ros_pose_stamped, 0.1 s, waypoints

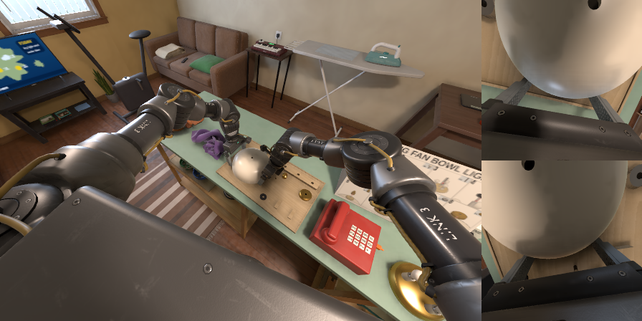R 564 67 24, 5 20 -98, 96 -28 -1, 110. L 615 246 23, -6 -20 -98, -96 28 0, 110. Base. Head 22 53. Camera 120 28 703, 56 23 -80, 37 -93 0
right_pose: {position: {x: 0.5641, y: 0.0666, z: 0.0238}, orientation: {x: -0.795, y: -0.597, z: -0.083, w: 0.067}}
right_gripper: {position: 0.1098}
left_pose: {position: {x: 0.6151, y: 0.2458, z: 0.0234}, orientation: {x: 0.599, y: -0.794, z: 0.062, w: 0.082}}
left_gripper: {position: 0.1100}
base: {forward: 0.0000, left: 0.0000, turn_left: 0.000}
head: {pan: 0.381, tilt: 0.921}

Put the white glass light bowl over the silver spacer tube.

right_pose: {position: {x: 0.5659, y: 0.0705, z: 0.0244}, orientation: {x: -0.795, y: -0.597, z: -0.088, w: 0.065}}
right_gripper: {position: 0.1097}
left_pose: {position: {x: 0.6136, y: 0.2419, z: 0.0232}, orientation: {x: 0.601, y: -0.792, z: 0.064, w: 0.081}}
left_gripper: {position: 0.1099}
